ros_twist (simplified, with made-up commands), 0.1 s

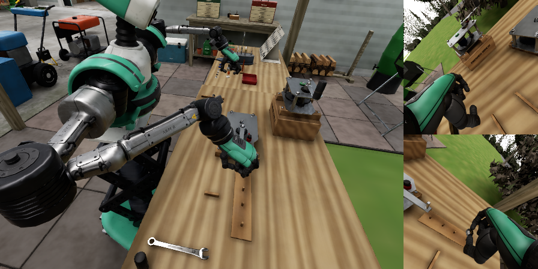R 403 -313 1012, 0 0 -100, 98 -19 0, 6, tips 17 31 107, 18 62 108, 6 44 67, -10 42 60, -22 41 54. L 445 375 1023, 0 0 -100, -94 34 0, 21, tips 17 -22 107, 17 -72 108, 6 -44 74, -10 -40 66, -22 -39 59. Base. Camera 284 -702 1447, 2 78 -62, 100 1 5

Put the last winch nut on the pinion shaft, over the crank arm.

right_twist: {linear: {x: 0.017, y: 0.129, z: 0.052}, angular: {x: 0.00, y: 0.00, z: 0.08}}
right_gripper: {position: 0.000}
right_thumb: {thumb_x: 0.000, thumb_y: 0.000, thumb_z: 0.000}
right_index: {index_x: 0.000, index_y: 0.000, index_z: 0.000}
right_middle: {middle_x: 0.000, middle_y: 0.000, middle_z: 0.000}
right_ring: {ring_x: 0.000, ring_y: 0.000, ring_z: 0.000}
right_little: {little_x: 0.000, little_y: 0.000, little_z: 0.000}
left_twist: {linear: {x: 0.000, y: 0.000, z: 0.000}, angular: {x: 0.00, y: 0.00, z: 0.00}}
left_gripper: {position: 0.021}
left_thumb: {thumb_x: 0.000, thumb_y: 0.000, thumb_z: 0.000}
left_index: {index_x: 0.000, index_y: 0.000, index_z: 0.000}
left_middle: {middle_x: 0.000, middle_y: 0.000, middle_z: 0.000}
left_ring: {ring_x: 0.000, ring_y: 0.000, ring_z: 0.000}
left_little: {little_x: 0.000, little_y: 0.000, little_z: 0.000}
cmd_vel: {linear: {x: 0.000, y: 0.000}, angular: {z: 0.00}}
